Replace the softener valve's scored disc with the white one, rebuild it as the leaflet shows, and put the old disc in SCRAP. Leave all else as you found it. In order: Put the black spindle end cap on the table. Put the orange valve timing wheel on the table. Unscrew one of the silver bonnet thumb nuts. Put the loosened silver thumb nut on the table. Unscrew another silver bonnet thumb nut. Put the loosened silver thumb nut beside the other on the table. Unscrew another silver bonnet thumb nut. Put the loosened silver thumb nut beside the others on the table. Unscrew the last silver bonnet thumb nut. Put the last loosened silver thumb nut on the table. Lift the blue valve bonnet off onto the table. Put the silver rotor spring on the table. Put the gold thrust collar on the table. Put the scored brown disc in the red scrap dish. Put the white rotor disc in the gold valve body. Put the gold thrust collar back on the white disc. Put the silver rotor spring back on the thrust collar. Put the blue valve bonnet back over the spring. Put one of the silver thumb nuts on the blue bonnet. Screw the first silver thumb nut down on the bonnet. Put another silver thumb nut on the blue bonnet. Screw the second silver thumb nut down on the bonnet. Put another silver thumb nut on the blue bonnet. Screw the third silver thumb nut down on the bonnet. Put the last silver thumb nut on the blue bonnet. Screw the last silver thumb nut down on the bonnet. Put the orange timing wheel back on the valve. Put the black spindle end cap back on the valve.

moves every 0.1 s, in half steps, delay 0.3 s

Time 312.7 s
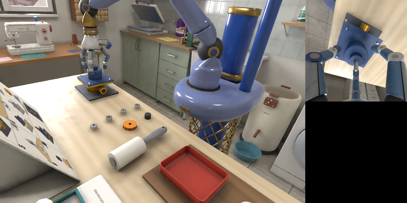C529 R436574459500600500417500444083t500450646i543525647m457525647e511480458

R500508500
hold
hold
hold
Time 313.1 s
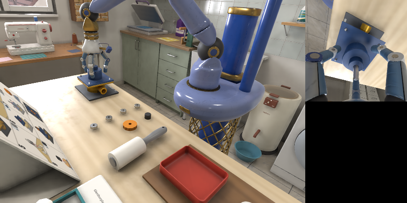C529 R436577459501600500417500444083t500450646i543525647m457525647e510480458

hold
Rt500503500i498499500m502499500
Rt500505500i496497500m504498500
Rt500505500
Rt500505500i496497500m504498500
Rt500505500i495498500m505498500
Rt500505500i495498500m505497500
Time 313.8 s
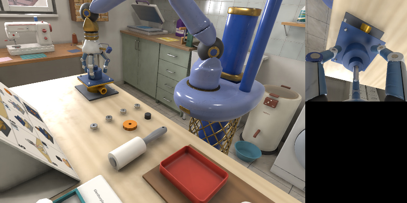C529 R436577459500600500417500444078t500453646i541523647m459523647e510480458

Rt500505500i495498500m505497500
Rt500505500i495497500m505497500
Rt500505500i495497500m505497500
Rt500501500i499499499m502499499
